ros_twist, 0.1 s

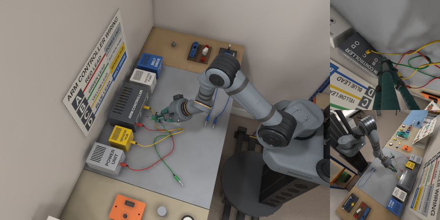R 642 54 867, 69 3 -72, -72 -3 -69, 16. Camera 413 615 1963, 16 -48 -86, -95 -30 -1

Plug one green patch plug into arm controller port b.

twist: {linear: {x: 0.053, y: -0.013, z: -0.051}, angular: {x: -0.04, y: 0.00, z: -0.09}}
gripper: {position: 0.008}
